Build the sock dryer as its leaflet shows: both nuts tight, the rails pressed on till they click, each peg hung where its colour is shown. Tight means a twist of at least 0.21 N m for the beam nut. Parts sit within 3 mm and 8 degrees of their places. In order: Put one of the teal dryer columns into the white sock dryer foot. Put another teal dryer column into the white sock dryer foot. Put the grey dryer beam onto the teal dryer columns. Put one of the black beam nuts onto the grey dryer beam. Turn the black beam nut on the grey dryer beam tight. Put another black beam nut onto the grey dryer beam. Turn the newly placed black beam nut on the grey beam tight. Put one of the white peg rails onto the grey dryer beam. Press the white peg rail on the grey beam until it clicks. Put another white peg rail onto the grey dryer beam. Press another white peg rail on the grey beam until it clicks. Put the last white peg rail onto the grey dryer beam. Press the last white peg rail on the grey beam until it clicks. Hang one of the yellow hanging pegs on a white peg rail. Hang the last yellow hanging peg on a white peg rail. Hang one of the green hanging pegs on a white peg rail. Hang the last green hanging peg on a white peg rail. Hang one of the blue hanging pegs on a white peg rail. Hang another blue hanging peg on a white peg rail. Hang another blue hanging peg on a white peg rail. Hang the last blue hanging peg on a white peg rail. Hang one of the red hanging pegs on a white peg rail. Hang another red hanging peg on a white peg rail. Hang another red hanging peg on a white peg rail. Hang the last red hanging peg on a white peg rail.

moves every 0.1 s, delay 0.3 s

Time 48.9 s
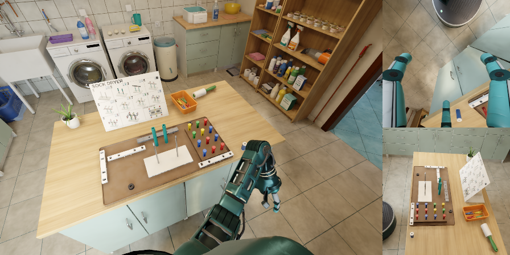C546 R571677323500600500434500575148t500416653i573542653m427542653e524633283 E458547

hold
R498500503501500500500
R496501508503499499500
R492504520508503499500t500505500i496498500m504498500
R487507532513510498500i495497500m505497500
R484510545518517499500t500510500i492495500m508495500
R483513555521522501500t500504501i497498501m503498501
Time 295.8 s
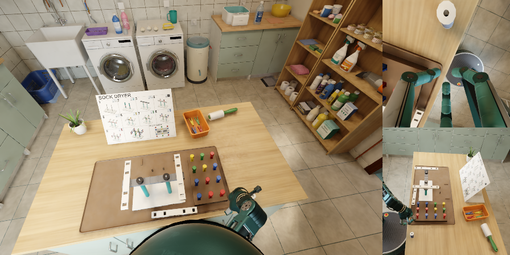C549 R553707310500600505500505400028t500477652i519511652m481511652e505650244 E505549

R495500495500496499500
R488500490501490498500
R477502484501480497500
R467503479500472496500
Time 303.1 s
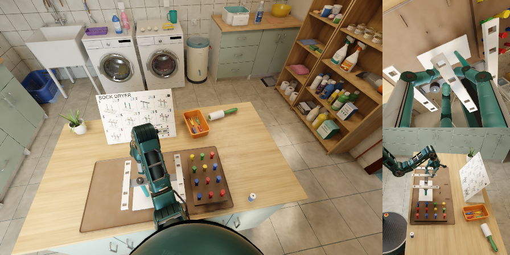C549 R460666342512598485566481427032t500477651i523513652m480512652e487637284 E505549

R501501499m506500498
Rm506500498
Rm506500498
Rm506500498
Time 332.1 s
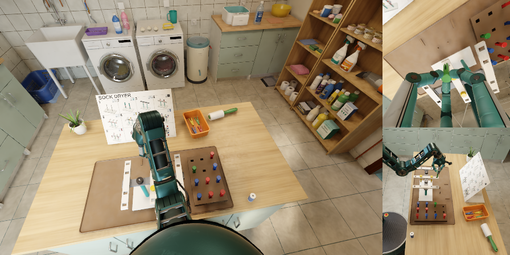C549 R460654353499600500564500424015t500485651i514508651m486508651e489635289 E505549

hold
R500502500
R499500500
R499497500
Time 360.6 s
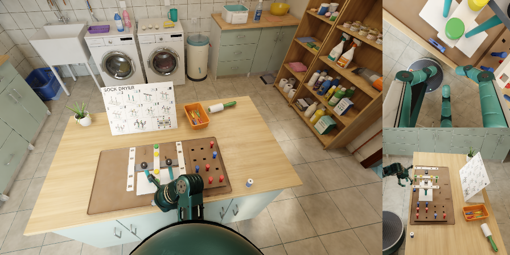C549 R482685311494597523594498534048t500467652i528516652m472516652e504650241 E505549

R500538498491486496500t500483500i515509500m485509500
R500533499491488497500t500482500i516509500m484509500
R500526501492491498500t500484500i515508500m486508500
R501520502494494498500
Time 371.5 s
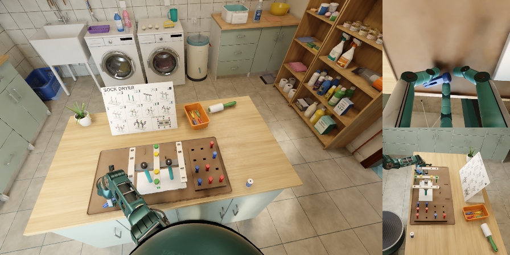C549 R412713325493600495593504464025t500480653i519511653m483510653e475638275 E505549

R500494500t500524486i471483479m530482478
R501486501t500518490i479488486m523487485
R501482501t500516491i481489488m520488487
R501483500
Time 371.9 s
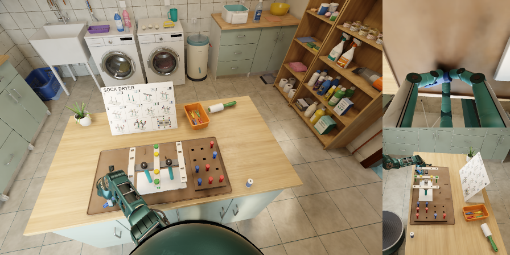C549 R412713324494600495593504464014t500485651i513508651m487507651e475639274 E505549

R500489500
hold
hold
hold
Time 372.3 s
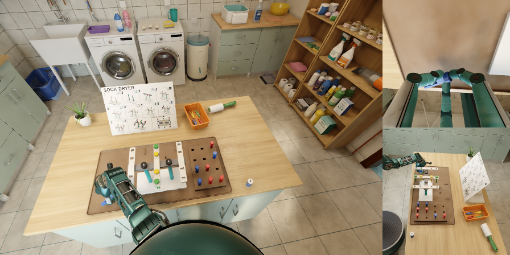C549 R412707325493600495593505464013t500485651i513508651m487507651e476639274 E505549

hold
R501494500503498501500
R502486500508496501500
R504476499515492500500
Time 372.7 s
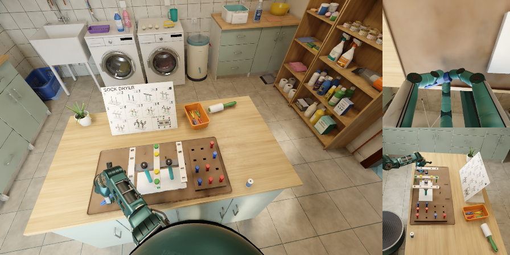C549 R412706325493600495593504464013t500485651i513508651m487507651e477639273 E505549

R506468498521488499500
R508460498526484498500t500517491i480488487m521486486
R510456500530482496500t500520489i477486485m524485483
R512456501532481494500t500522487i474485482m527483480
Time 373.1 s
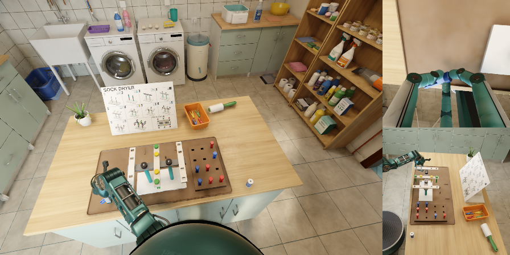C549 R414697325493599514597511476013t500485651i513508651m487507651e481644266 E505549

R514458503532482492500t500523486i473484480m528483479
R516458503532483490500m528483479
R517457503533485488500m528483479
R520460504533487487500m527483479
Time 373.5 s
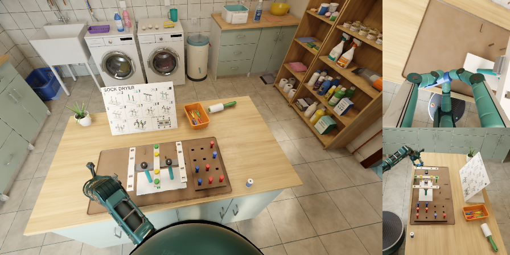C549 R418678327491584553600507507012t500486651i513507651m488507651e490648256 E505549

R523465504532488486500i473484481m527482479
R524474503529490487500m527482479
R524482502526493488500m527482479
R523490503524495489500t500521488i476486483m525484482
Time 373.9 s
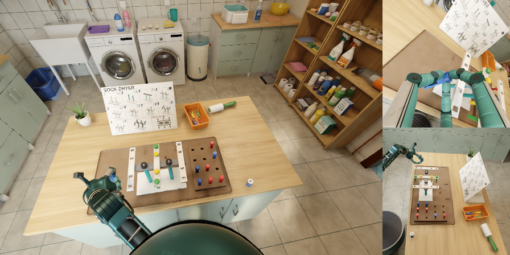C549 R425662329489557581596485523012t500486651i513507651m488507651e496649250 E505549

R522495504521497489500t500516491i482489488m519487487
R517499503516498491500m519487487
R511501502511499493500m519486487
R506502502506500496500m519486487
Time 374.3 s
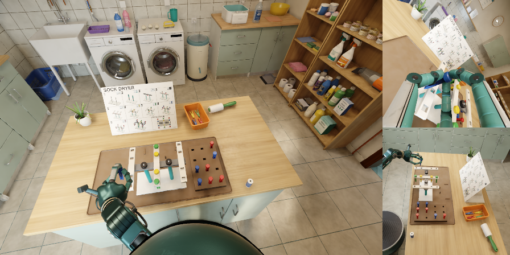C549 R436654331488523597588457521012t500486651i513507651m488507651e509650239 E505549

Rm519486487
R500500500m519486487
Rm519486487
R500500500500500500500m519486487
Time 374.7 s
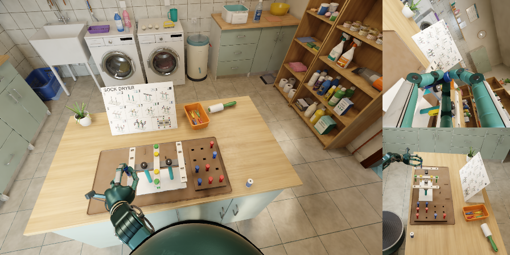C549 R439654332488513598584449517013t500486651i513507651m487507651e512649237 E505549

R501502500502498500500m519486487
R502503500503497500500m519486487
R502505500m519486487
R501505500m519486487
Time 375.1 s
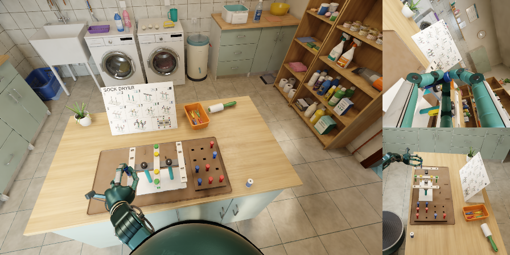C549 R439654331487512598584449518013t500486651i513507651m487507651e512649237 E505549

R500507500m519486487
R500507500m519486487
R500507499t499517490i480488487m520485486
Rt499520488i477486484m523483483
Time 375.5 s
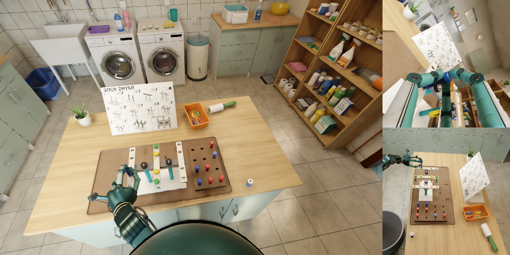C549 R440656331485510598584449518013t500486651i513508651m487507651e513649236 E505549

Rt499522487i474484482m525482481
Rt499523486i473484480m527481479
R500505501i473484480m527481479
R500501500i473484480m526481479
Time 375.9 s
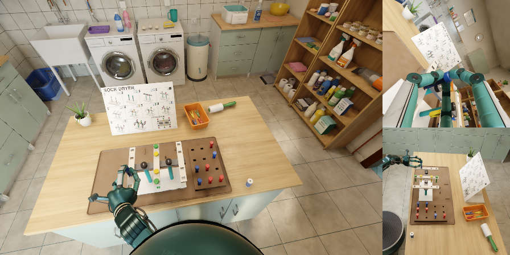C548 R439656332485509598584449517012t500486651i513508651m488507651e513649236 E505549

R501497499m526481479
Rm526481479
R500498499t499518490i480488487m520484486
R501502499t499516492i482489489m518485488
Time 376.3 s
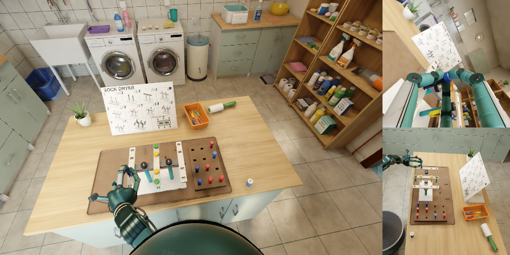C549 R440656331485510598584449518012t500486651i513507651m488507651e514649236 E505549

R501504499t499516491m518485487
R500506499t499516491i482489489m519485487
R500505500i482489489m519485487
R500504500i482489489m519485487
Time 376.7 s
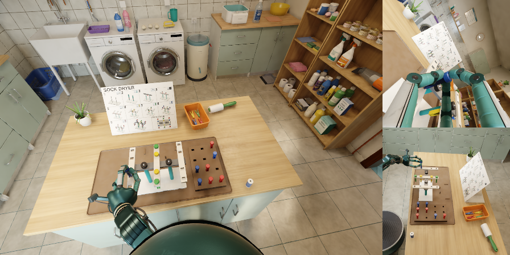C549 R440656331485511598584449518013t500486651i513507651m487507651e514649235 E505549

Ri482489489m518485487
Rt499519489i479487486m521483484
Rt499518490i480488487m520484485
Rt499516491i482489489m518485487
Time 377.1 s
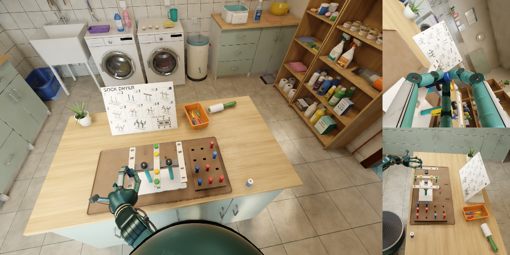C549 R440658331485511598584449518013t500486651i513508651m487507651e514649235 E505549

R501504500t499519489i479487486m521483484
R501508501t499521487i476485483m524482481
R501512501t499523486i474484481m527480479
R500514501t499523486i474484481m527480479
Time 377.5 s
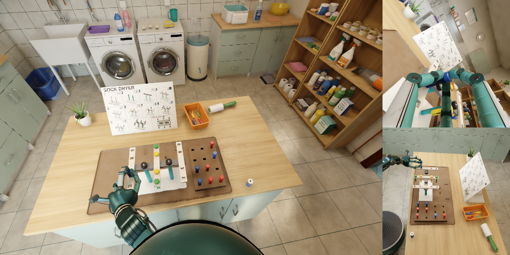C549 R440658331485510598584449518013t500486651i513508651m487507651e514649235 E505549

R500514501t499523486i474484481m526480479
R500512500t499518490i480488487m521485485
R501507500t500506497i493496496m507494496
R500504500t500499500i501500500m499500500
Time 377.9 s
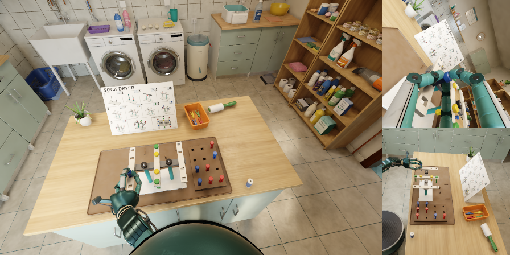C549 R440664331485511598584449518012t500486651i513507651m488507651e514649235 E505549

Rt500499500
Rt500499500i501501500m499501500
Rt500498500i502501500m499501500
R500498500t500494500i505503500m495503500
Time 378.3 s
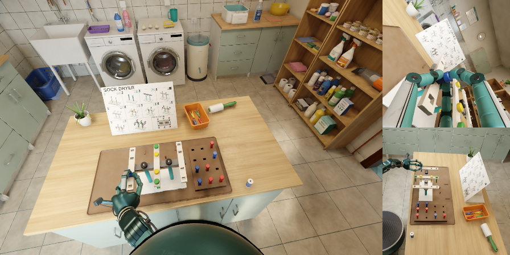C549 R440666331485511598584449518016t500484651i514508652m486508652e514649235 E505549

R501492499t500487500i509505500m489507499
R501486497i509505501m490506500
R500483496t500494501
R500484496m498501501
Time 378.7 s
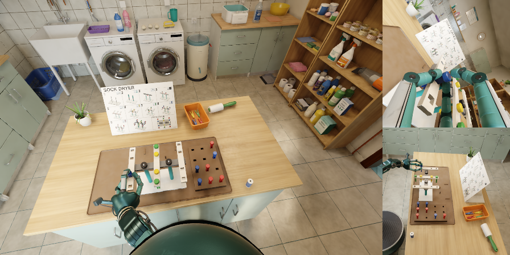C549 R440665331485511598584449518024t500480652i517510652m483510652e514649235 E505549

R500489497
hold
hold
hold
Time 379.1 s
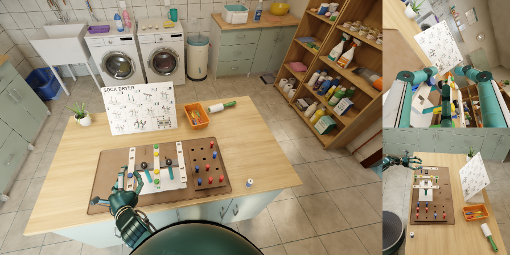C549 R440659330485511598584449518041t500471653i525514653m475515652e515649235 E505549

R505499503497500501500
R512497505494501503500
R522494510488502507500
R532492515482504511500
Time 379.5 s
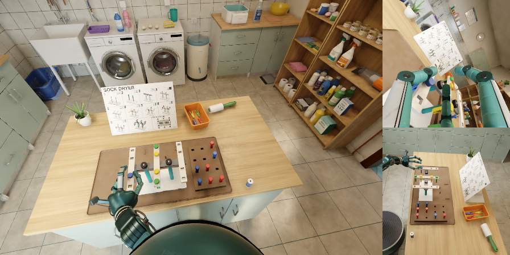C549 R441658330485512598584449519041t500471653i525514653m475514653e515649235 E505549

R542491521477506515500
R549492526475508518500
R553496529474511519500
R555500530474514518500t500501500i499500500m501500500
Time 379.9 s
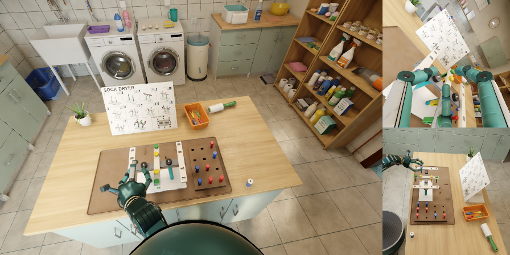C549 R454656336487533593592468524041t500471653i525514653m475514653e511649232 E505549

R556505530474516517500t500504498i495497498m505497498
R558508530474518516500t500502500i499499500m501499500
R558512530474520515500
R557516530474522514500t500499501
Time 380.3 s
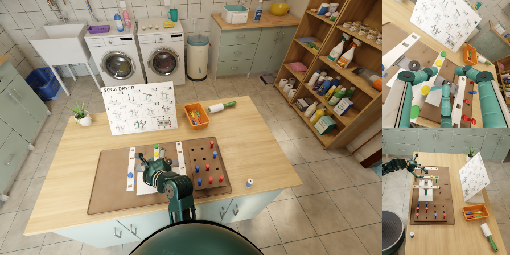C549 R474656345489559580599497516040t500472653i525514653m475514653e505650240 E505549

R554521529475523513500
R552524529476524511500
R549529530478526509500
R546533531479527508500t500502500i498499500m502499500
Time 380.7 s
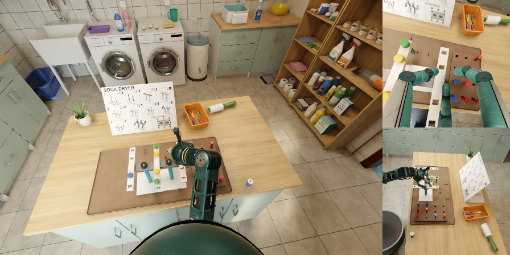C549 R498662357492583556597520484037t500473653i523513652m477514652e507648261 E505549

R543534531480527506500t500504499i495497499m505497499
R540533529481526504500t500502500i498499500m502499500
R534529522484522501500t500504499i496497498m504497498
R527524516488518499500t500499500i501501500m499501500
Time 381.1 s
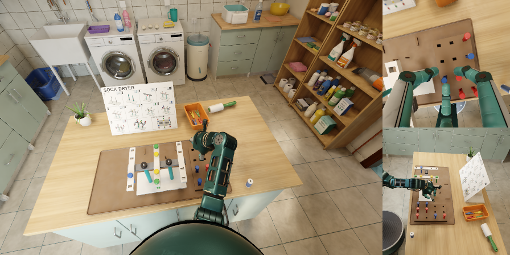C549 R518675369495596528580521444036t500474653i523513652m477513652e515641279 E505549

R520519512492514498500
R515516510494512498500i502501501m498501501
R511513508495509498500
R507509506496506499500
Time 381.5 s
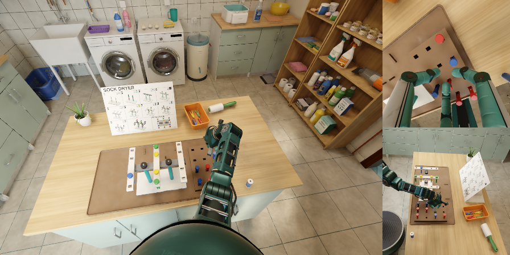C549 R531687376497600507558507419030t500476652i520511651m480511651e521631294 E505549

R504505503498504499500
hold
hold
hold
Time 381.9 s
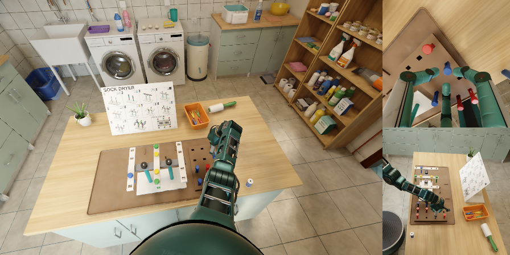C549 R536692379499600500548500412033t500475652i521512652m479512652e524624302 E505549

hold
R499506499
R499512497
R499515497
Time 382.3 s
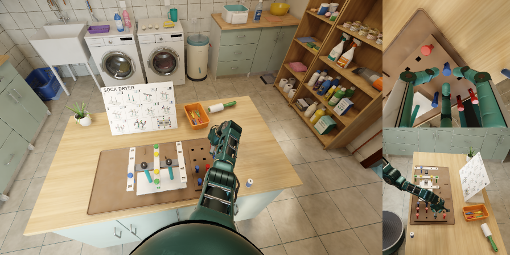C549 R536692379500600500547500412033t500475652i521512652m479512652e524624302 E505549

R500513498t500502500i498499500m502499500
R500508499t500508500i493496500m507496500
R500504499t500502500i497499499m503499499
Rt500509496i487493494m513493494
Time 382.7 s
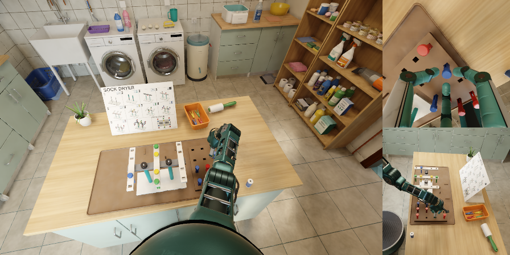C549 R536697378500600500548500412032t500475652i521512652m479512652e524623302 E505549

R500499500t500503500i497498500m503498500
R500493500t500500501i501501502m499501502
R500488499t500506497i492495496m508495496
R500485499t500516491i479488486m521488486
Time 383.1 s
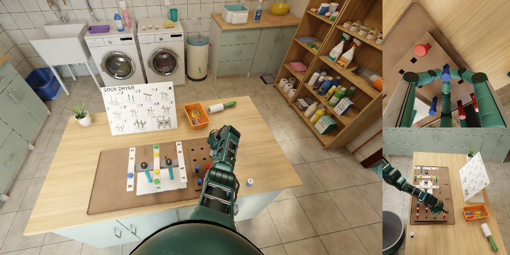C549 R536698378500600500548500412018t500481651i514508650m486508650e524623302 E505549

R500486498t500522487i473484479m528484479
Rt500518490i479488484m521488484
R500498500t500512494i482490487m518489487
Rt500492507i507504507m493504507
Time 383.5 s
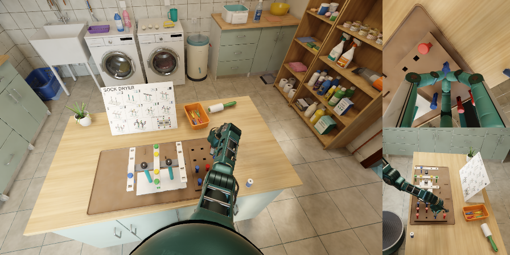C549 R536693378500600500548500412000t500492646i506503646m494503646e523625300 E505549

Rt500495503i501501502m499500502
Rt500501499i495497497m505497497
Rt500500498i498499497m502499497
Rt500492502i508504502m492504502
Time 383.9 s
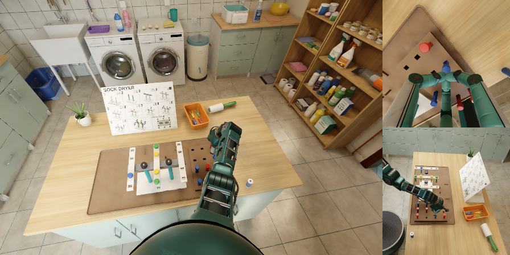C549 R536692378500600500548500412002t500490650i507504649m493504649e523626300 E505549

Rt500486504i514508504m486508504
Ri513508504m487508504
hold
hold
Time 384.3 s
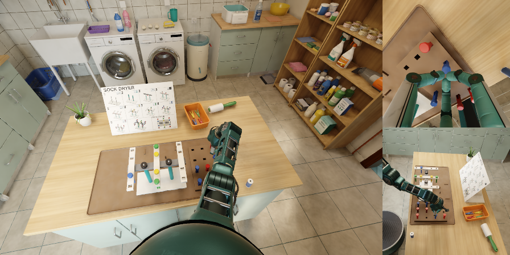C549 R536692378500600500548500412015t500482651i513507650m487507650e523625300 E505549

Rt500499500
hold
R500502501
R500504502
R501507502
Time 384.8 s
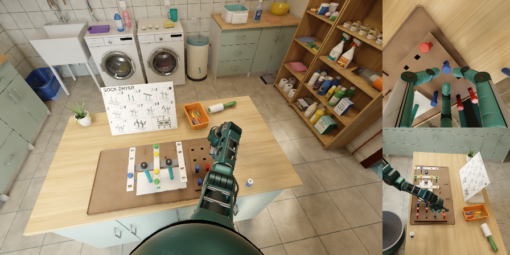C549 R536692378500600500548500412032t500476652i521512652m479512652e523625300 E505549

R501511501
R500513500
R500512500t500502500i499499500m502499500
R500508501t500508500i494496500m507496500
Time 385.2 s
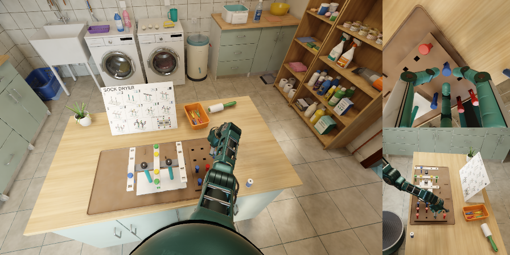C549 R536694378500600500548500412032t500475652i521512652m479512652e524624301 E505549

Rt500502499i497499499m503498499
R499501500t500510496i487492494m513493494
Rt500503500i498499500m503499500
Rt500498501i502501501m498501501
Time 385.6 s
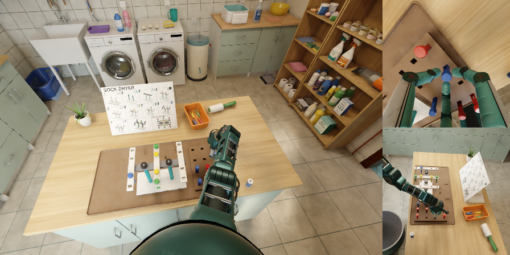C549 R536699378500600500548500412023t500480652i518510652m483510652e524622303 E505549

Rt500506497i491495496m509495495
R500501499500499500500t500516491i479488486m522488486
Rt500522487i473484480m527484480
Rt500521488i475485481
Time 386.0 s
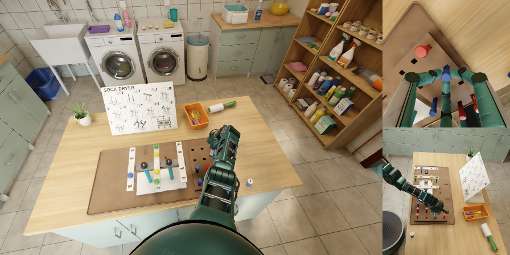C549 R536699378500600500548500412021t500481652i516509652m484509652e524623303 E505549

R501498500i475486482m525486482
R501493500t500520489
R500487500
R500484500
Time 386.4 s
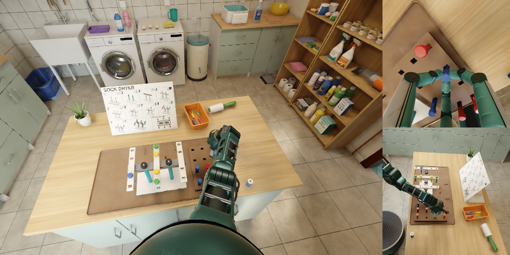C549 R536699378500600500548500412015t500483650i514508650m487507650e524623303 E505549

R499484500
R499490500
R499496500
hold
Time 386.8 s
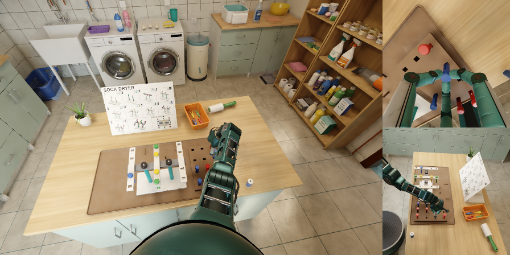C549 R536694378500600501548500412015t500483650i514508650m487507650e524624301 E505549

hold
R500493500
R499484499
R493470492
R486459484
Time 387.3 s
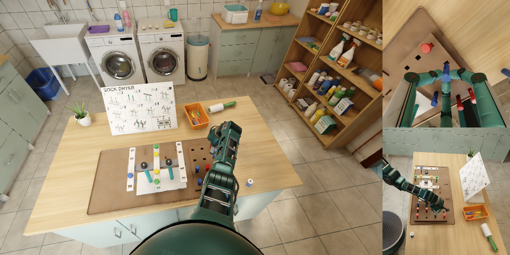C549 R536692378500600500548500412015t500483650i514508650m487507650e523625301 E505549

R479453477500500501500
R474451475
R469453474
R467455473
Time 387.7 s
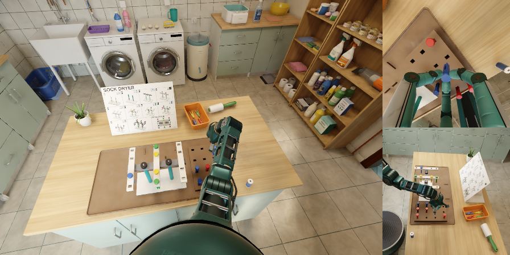C549 R532678374500600501548501412015t500483650i514508650m487507650e520631295 E505549

R465459470499499501500
R464463466
R461467463
R458471462498499502500
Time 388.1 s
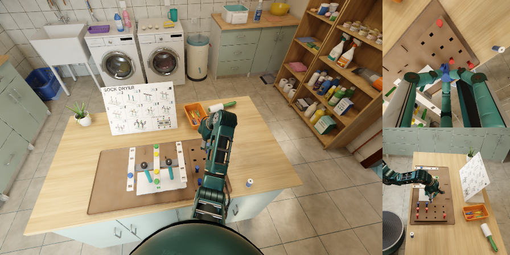C549 R519658363499600502548502412015t500483650i514508650m487507650e515635291 E505549

R459487465
R465504469499499501500
R476514479499499501500
R487515489
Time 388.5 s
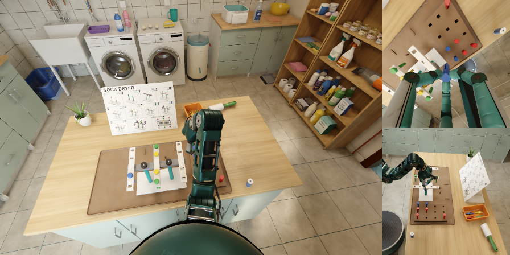C549 R503645348498600502549503413015t500483650i514508650m487507650e508638287 E505549

R495510496
hold
Ri476485483m524486483
Ri476484483
